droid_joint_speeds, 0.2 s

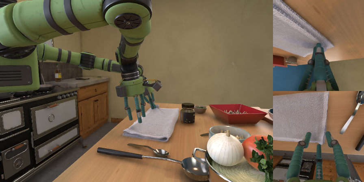R joints 105 50 -118 123 -101 68 91, 437 -189 76, 19 0 -98, -29 -96 -5, 45. L joints 79 11 -92 45 76 -56 -115, 699 88 24, 40 -11 -91, -40 87 -28, 4. Torso joints 808. Camera 121 -745 271, 48 86 -15, 87 -49 0

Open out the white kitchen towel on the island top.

[0.04, 0.04, 0.05, -0.56, 0.48, 0.09, -1.83, 0.58, 0.00, 0.02, 0.00, 0.03, -0.01, 0.00, 0.02, 1.00, 0.000]
